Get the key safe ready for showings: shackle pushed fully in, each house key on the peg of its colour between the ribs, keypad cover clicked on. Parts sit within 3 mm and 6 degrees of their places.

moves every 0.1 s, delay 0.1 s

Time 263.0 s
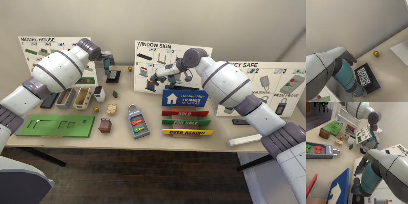C554 R514649384492600503406491532018t524531633i525585635m509554593e608608286 L431656428500600500497500400102t522501654i529377656m506381654e372603302 E514554

Li500501499
L500501500t500501500i501500500m500499500
L503508500500499500500t500495501i500501501m500502500
L506517500t500501500i500502500m501500500
L507522500t500501500m500499500e506507501
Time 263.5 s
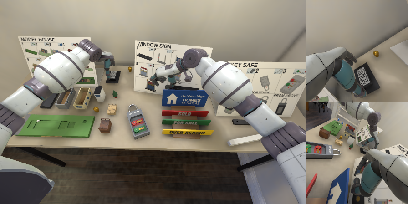C554 R514649384492600503406491533018t524531633i525585635m509554593e608608286 L432659428500600500498500400102t521502654i530378655m506381654e373604302 E514554

L505519501m500499500
L502515501
L500512500
L500507499
hold
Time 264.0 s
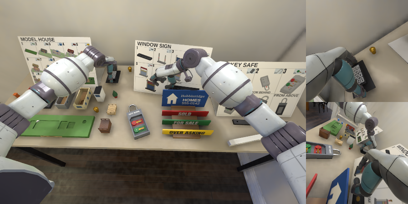C554 R514649384492600503406491533018t524531633i525585635m509554593e608608286 L433666428500600500498500400104t521504654i530379655m506380654e375606302 E514554

L501501500
Li500501500m500502500
Lt500497500i500504500m500505500
Li500504500
Li500504500m500505500
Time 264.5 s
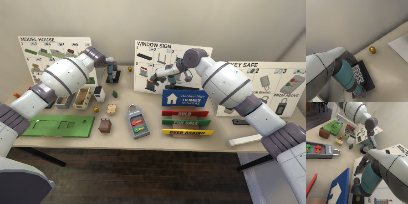C554 R514649384492600503406491533018t524531633i525585635m509554593e608608286 L433667428500600500498500400101t521503654i530382655m506382654e375606302 E514554

Lt500497500i500504500m500501500
Li500504500
Lt500497500i500504500
L500500500t500497500i500504500
L500499500t500497500i500505500
L500498500t500497500i500499500
L500495500t500497500i500499500
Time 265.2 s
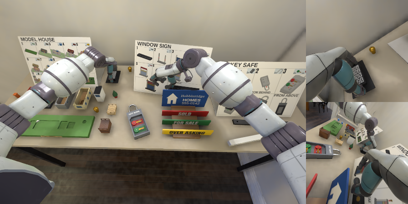C554 R514649384492600503406491533018t524531633i525585635m509554593e608608286 L433666428500600500498500400091t521498654i530389655m506384654e375606302 E514554

L500491500t500499500i500502500m500501500
L500486500t500492500i500508500m500504500
L500482500t501483500i500513500m500507500
L499479500t501480500i500514500m500508500
L499485500t500504500i500499500m500501500
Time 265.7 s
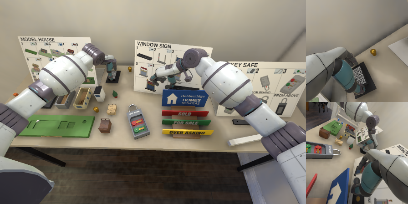C554 R514649384492600503406491533018t524531633i525585635m509554593e608608286 L433660428500600500498500400071t522485654i530399655m506389654e373604302 E514554

Lt499507499i500498500m500501500
Lt499505499i500501500m500504500
Lt500497500
Lt500495500i500505500m500505500
Lt500495500i500505500m500505500
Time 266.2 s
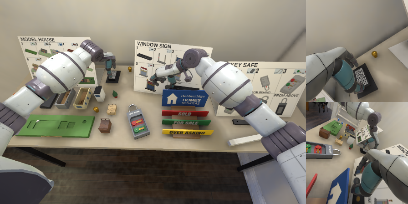C554 R514649384492600503406491533018t524531633i525585635m509554593e608608286 L433658428500600500498500400068t521486653i529402655m506394654e373604303 E514554

Lt500496500i500505500m500505500
Lt500496500i500505500m500505500
Lt500496500i500506500m500505500
Lt500496500i500506500m500505500
Lt500496500i500506500m500505500
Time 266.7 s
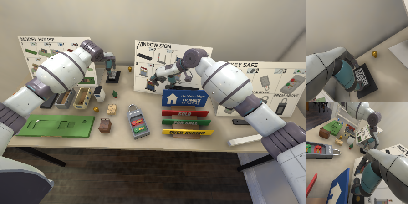C554 R514649384492600503406491533018t524531633i525585635m509554593e608608286 L433658428500600500498500400054t522480653i529410655m506402655e373604303 E514554

Lt500496500i500506500m500505500
Lt500496500i500506500m500505500
Lt500496500i500506500m500505500
Lt500496500i500506500m500505500
Lt500495500i500506500m500505500
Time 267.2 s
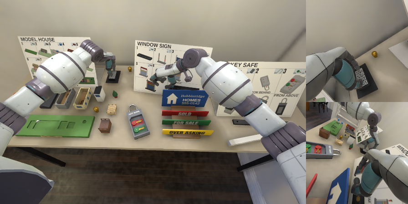C554 R514649384492600503406491533018t524531633i525585635m509554593e608608286 L433658428500600500498500400039t522474653i529419655m506410654e373604303 E514554

Lt499495500i500506500m500505500
Lt499495500i500506500m499505500
Lt500495500i500506500m499505500
Lt500495500i500506500m500505500
Lt500495500i500507500m500505500
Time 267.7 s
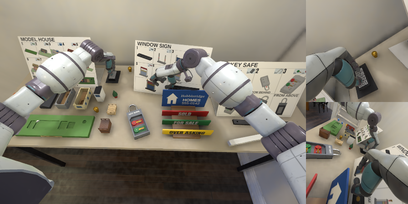C554 R514649384492600503406491533018t524531633i525585635m509554593e608608286 L433658428500600500498500400024t521467653i529429655m506418655e373604303 E514554

Lt500494500m500505500
Lt500494500m500505500
Lt500494500m500505500
Lt500494500m500505500
Lt500498500i501496500m500502500
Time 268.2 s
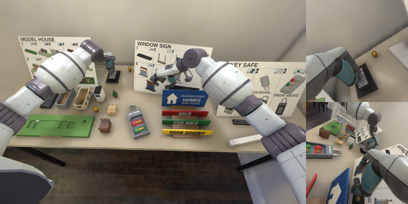C554 R514649384492600503406491533018t524531633i525585635m509554593e608608286 L433658428500600500498500400008t522458654i529435655m506426655e373604303 E514554

Lt500503500i501488500m500497500
Lt500507500i500486500m500493500
Lt500510500i500486500m500490500
Lt500511500i500488500m500490500
Lt500511500i500489500m500489500
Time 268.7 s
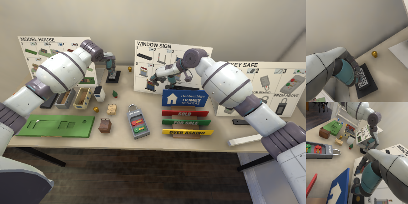C554 R514649384492600503406491533018t524531633i525585635m509554593e608608286 L433658428500600500498500400020t522462654i530422655m506421655e373604303 E514554

Lt500511500i500489500m500489500
Lt500511500i500489500m500489500
Lt500512500i500489500m500489500
Lt500512500i500489500m500489500
Lt500512500i500490500m500489500
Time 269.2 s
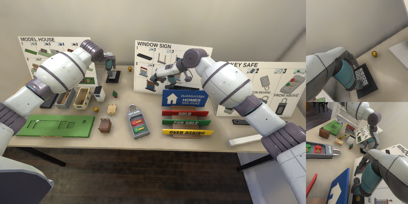C554 R514649384492600503406491533018t524531633i525585635m509554593e608608286 L433658428500600500498500400059t521481654i530402655m506402655e373604303 E514554

Lt500511500i500490500m500490500
Lt500511500i500489500m500490500
Lt500511500i500489500m500489500
Lt500509500i500492500
Lm500495500
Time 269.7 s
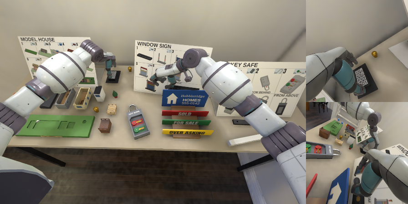C554 R514649384492600503406491533018t524531633i525585635m509554593e608608286 L433658428500600500498500400094t521499654i530385655m505385655e373604303 E514554

hold
L500503500
L499506499
L499507499
hold
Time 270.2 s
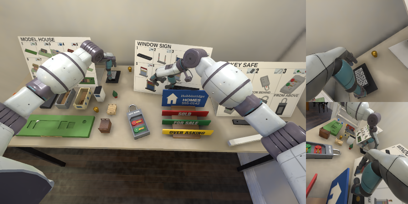C554 R514649384492600503406491533018t524531633i525585635m509554593e608608286 L433659428500600500498500400101t521503654i530382655m505382655e373604302 E514554

hold
hold
L500508500
L500517500
L500520500
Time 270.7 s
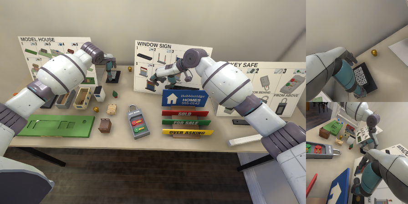C554 R514649384492600503406491533018t524531633i525585635m509554593e608608286 L433662428500600500498500400101t521503654i530382655m505382655e373605302 E514554

L500514500
L500507500
hold
hold
L500501500t500492501i500504501m500503500
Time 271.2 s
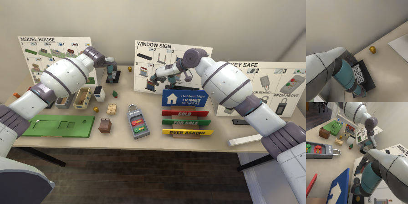C554 R514649384492600503406491533018t524531633i525585635m509554593e608608286 L432666428500600500498500400101t521503654i530382655m505382655e375607302 E514554

Lt501484502i499510501m500506500
Lt500500499i500500499m500502499
Lt500506499i500499499m501500500
Lt500507499i500500499
Li500503499
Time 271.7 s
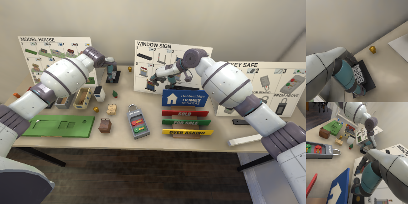C554 R514649384492600503406491533018t524531633i525585635m509554593e608608286 L432667428500600500498500400096t521501654i530385655m506383654e375607301 E514554

Li500504500
Li500505500
Lt500495501m500502500
Lt501486502i500509501m500505500
L500499500t501479502i500512501m500507500
L500498500i500512500
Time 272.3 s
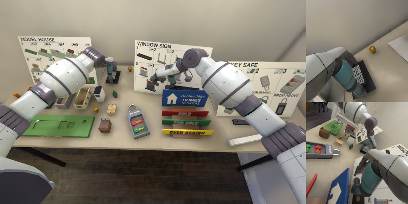C554 R514649384492600503406491533018t524531633i525585635m509554593e608608286 L432666428500600500498500400090t521499654i530391655m506386655e375607302 E514554

hold
hold
Lt501483500m500505499
hold
hold
Li500513500m500506500
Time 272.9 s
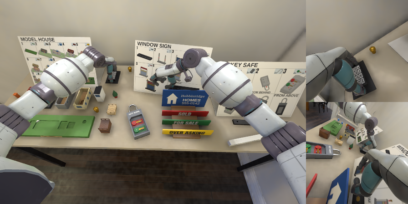C554 R514649384492600503406491533018t524531633i525585635m509554593e608608286 L433666428500600500498500400088t522497654i530391655m506387654e375607301 E514554

hold
hold
L500498499
hold
L500498500
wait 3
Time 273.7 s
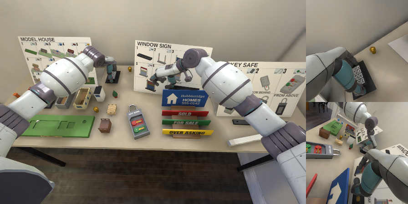C554 R514649384492600503406491533018t524531633i525585635m509554593e608608286 L432666428500600500498500400088t522498654i530392655m506387655e374607301 E514554

hold
L501498499
L501496499
L501492500
L500489500
L500487500
L499486500
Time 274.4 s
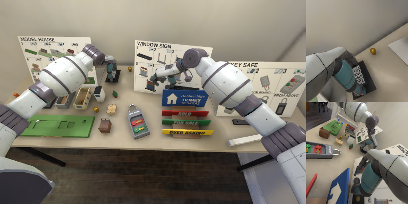C554 R514649384492600503406491533018t524531633i525585635m509554593e608608286 L433663428500600500498500400088t522498654i530392655m506387655e374606302 E514554

L499485500e495492503
L500486500
L500491500
hold
hold
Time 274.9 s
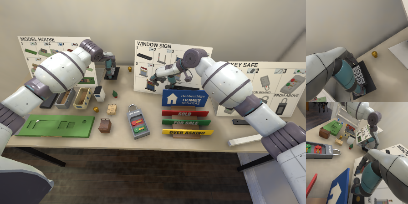C554 R514649384492600503406491533018t524531633i525585635m509554593e608608286 L433656428500600500498500400088t522498654i530392655m506387655e372603302 E514554

hold
L501492498500505500500
L502483494500511500500
L505471490500519500500
L508466485500526500500
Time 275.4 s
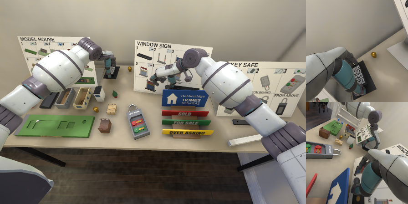C554 R514649384492600503406491533018t524531633i525585635m509554593e608608286 L433652426500600500488500401088t522498654i530392655m506387655e369599302 E514554

L512465480500531499500
L514470475499532499500
L517477468499533499500
L518484461499534499500
L522491455498534499500
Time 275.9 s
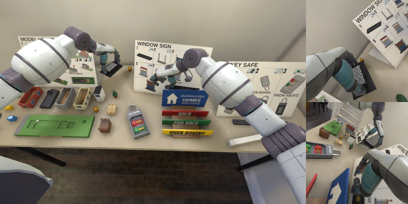C554 R514649384492600503406491533018t524531633i525585635m509554593e608608286 L439638416499600501443500418088t522498654i530392655m506387655e361591300 E514554

L524496453498533499500
L525499452498533499500
L524500451499534500500
L524501451499534500500
L525501451498534500500
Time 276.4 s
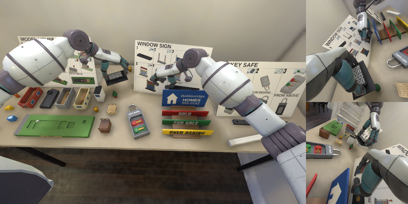C554 R514649384492600503406491533018t524531633i525585635m509554593e608608286 L451636392499600501407500464088t522498654i530392655m506387655e357588297 E514554

L525501452497533500500
L526501452498533500500e509505508
L525501451498533500500
L525500449498534500500
L525499449498534500500
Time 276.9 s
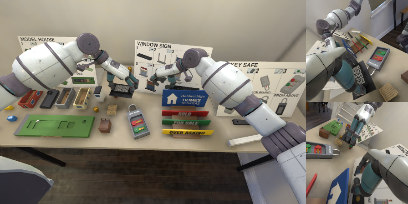C554 R514649384492600503406491533018t524531633i525585635m509554593e608608286 L463637368499600501402499521088t522497654i530392655m506387655e360590299 E514554

L525499450499534500500
L527500451499534500500
L526503452498533501500
L523511458498533501500
L519522465499531501500
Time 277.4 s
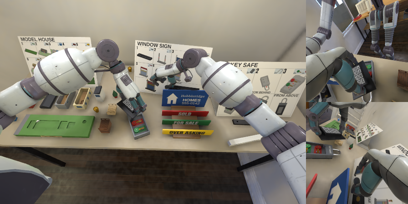C554 R514649384492600503406491533018t524531633i525585635m509554593e608608286 L476637343500600501431499572088t522497654i530392655m506387655e370597305 E514554

L513531476499525501500
L508534485499517501500
L503529493
L501521496500503500500
L500511499
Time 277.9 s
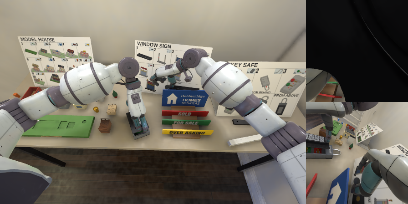C554 R514649384492600503406491533018t524531633i525585635m509554593e608608286 L482652331499600500462499592088t522497654i530392655m506387655e380606307 E514554

hold
hold
hold
hold
Le498495502
Le495487507
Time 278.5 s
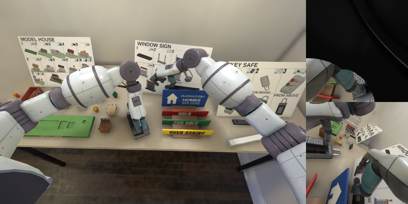C554 R514649384492600503406491533018t524531633i525585635m509554593e608608286 L482654331499600500463499593088t522497654i530392655m506387655e380606307 E514554

Le493478512
Le492475514
Le493473514
Le494474513
Le495474513
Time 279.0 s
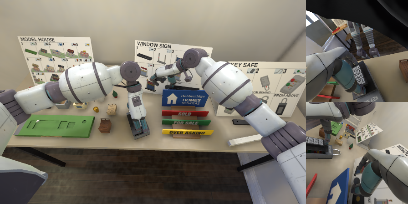C554 R514649384492600503406491533018t524531633i525585635m509554593e608608286 L482654331499600500463499593088t522497654i530392655m506387655e377596313 E514554

Le496475512
Le497475512
Le498475512
Le499476512
Le499476511
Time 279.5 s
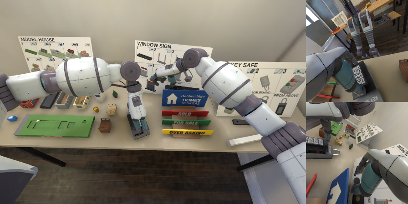C554 R514649384492600503406491533018t524531633i525585635m509554593e608608286 L482654331499600501463499593088t522497654i530392655m506387655e375584319 E514554

Le500476511
Le501476511
Le502477510
L500499500e503476510
Le504476510
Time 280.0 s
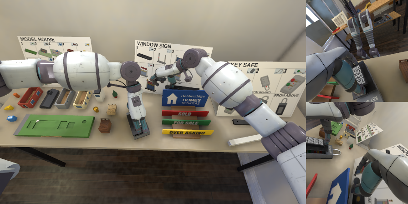C554 R514649384492600503406491533018t524531633i525585635m509554593e608608286 L482654331499600500463499593088t522497654i530392655m506387655e376569325 E514554

Le505477510
Le505476510
Le506477510
hold
hold
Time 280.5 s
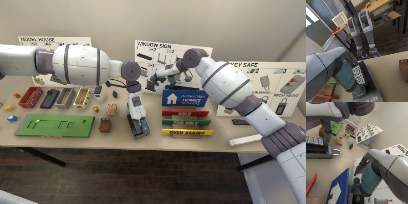C554 R514649384492600503406491533018t524531633i525585635m509554593e608608286 L482654331499600500463499593088t522497654i530392655m506387655e378558330 E514554

hold
hold
L501502501500500504500
L502505502501499507500e514497510
L503506501501499507500
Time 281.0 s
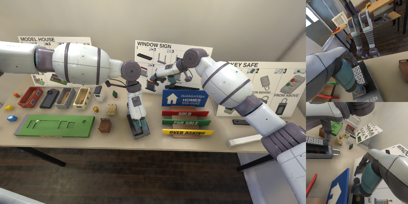C554 R514649384492600503406491533018t524531633i525585635m509554593e608608286 L482654331497600500463499593088t522497654i530392655m506387655e379558331 E514554

L502505500
L500504499
L500503500
hold
L502500500
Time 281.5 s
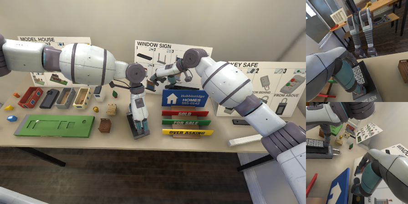C554 R514649384492600503406491533018t524531633i525585635m509554593e608608286 L482657332491600501462496592088t522497654i530392655m506387655e383558333 E514554

L504500499
L505500498
hold
L502501500500500498500t500481500i499513499
L500502501499500496500
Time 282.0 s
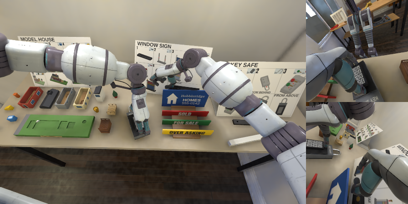C554 R514649384492600503406491533018t524531633i525585635m509554593e608608286 L484657331491600501462496592088t522498654i531392655m507387655e384559334 E514554

L499502501499500495500
L499502501499500496500
L499502501499500497500
hold
hold
